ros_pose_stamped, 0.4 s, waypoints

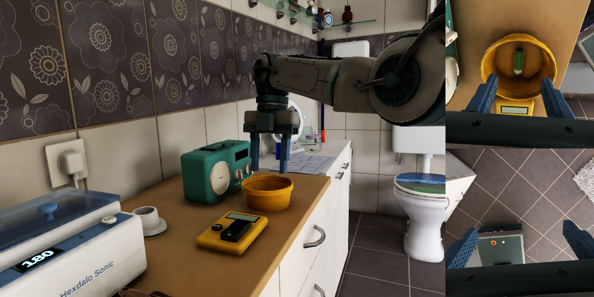R 726 -240 244, 0 0 -100, 0 -100 0, 110. L 655 344 82, -15 16 -98, -72 -69 0, 55. Camera 40 615 267, 94 -26 -20, -28 -96 -6
right_pose: {position: {x: 0.7255, y: -0.2397, z: 0.2437}, orientation: {x: 1.000, y: 0.000, z: 0.000, w: 0.001}}
right_gripper: {position: 0.1100}
left_pose: {position: {x: 0.6548, y: 0.3445, z: 0.0822}, orientation: {x: -0.915, y: 0.390, z: 0.098, w: 0.044}}
left_gripper: {position: 0.0550}

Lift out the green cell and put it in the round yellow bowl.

right_pose: {position: {x: 0.7255, y: -0.2402, z: 0.2437}, orientation: {x: 1.000, y: 0.000, z: 0.001, w: 0.000}}
left_pose: {position: {x: 0.6413, y: 0.3368, z: 0.1367}, orientation: {x: -0.915, y: 0.390, z: 0.092, w: 0.041}}
left_gripper: {position: 0.0839}
